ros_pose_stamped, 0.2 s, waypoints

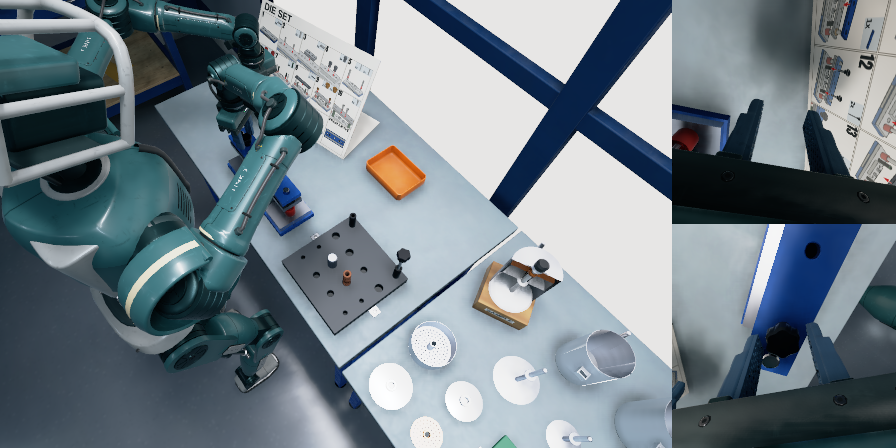R 374 130 1011, 0 0 -100, -89 -45 0, 43. L 520 264 969, 0 0 -100, 99 -11 0, 40. Base. Camera 74 -529 1808, 33 34 -88, 73 -68 1
right_pose: {position: {x: 0.3742, y: 0.1304, z: 1.0107}, orientation: {x: -0.852, y: 0.524, z: 0.001, w: 0.001}}
right_gripper: {position: 0.0426}
left_pose: {position: {x: 0.5205, y: 0.2641, z: 0.9687}, orientation: {x: 0.746, y: 0.666, z: 0.002, w: 0.000}}
left_gripper: {position: 0.0397}
base: {forward: 0.0000, left: 0.0000, turn_left: 0.000}

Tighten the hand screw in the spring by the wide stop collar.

right_pose: {position: {x: 0.3746, y: 0.1301, z: 1.0089}, orientation: {x: -0.948, y: 0.320, z: 0.000, w: 0.005}}
left_pose: {position: {x: 0.5205, y: 0.2641, z: 0.9685}, orientation: {x: 0.746, y: 0.666, z: 0.002, w: 0.000}}
base: {forward: -0.0001, left: -0.0001, turn_left: 0.000}
